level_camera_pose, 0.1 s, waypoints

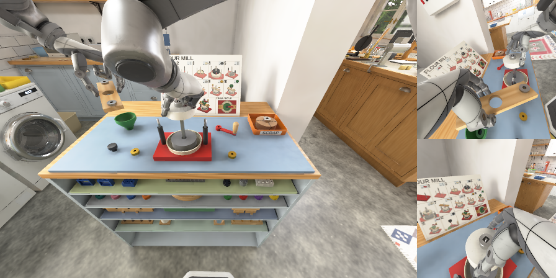R -87 192 395, -31 85 42, 81 0 59, 60, tips 10 -3 135, 16 98 136, 7 48 68, -11 47 60. L -321 160 441, 16 97 -21, -82 1 -57, 43, tips 14 -20 134, 26 -79 136, 7 -80 136, -11 -47 60. Camera 382, 0 63 77, 100 0 0
R478548349469585542581500559060t500500500i500500500m500500500r500500500 L420540360516597479418501443043t500500500i500500500m500500500r500500500

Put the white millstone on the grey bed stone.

R478550348470586542582499558044t498528502i502469498m500499500r500499500 L420540360516597479418501443028t499483496i499509498m499509497r500501500
